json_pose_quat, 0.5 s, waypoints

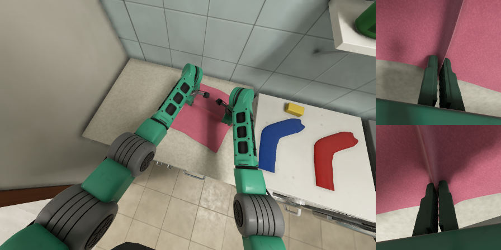R 581 -111 875, 2 0 -100, 97 -24 2, 5. L 637 104 876, 1 -1 -100, -97 24 -1, 6. Base. Camera 254 15 1548, 35 10 -93, 27 -96 0
{"right": {"position": [0.581, -0.111, 0.875], "rotation": [0.005, 0.787, 0.617, 0.007], "gripper": 0.005}, "left": {"position": [0.637, 0.104, 0.876], "rotation": [0.003, -0.615, 0.788, -0.006], "gripper": 0.006}, "base": [0.000, 0.000, 0.000]}

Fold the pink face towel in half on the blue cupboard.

{"right": {"position": [0.579, -0.099, 0.988], "rotation": [0.041, 0.786, 0.616, 0.033], "gripper": 0.000}, "left": {"position": [0.634, 0.116, 0.989], "rotation": [0.035, -0.615, 0.787, -0.043]}}
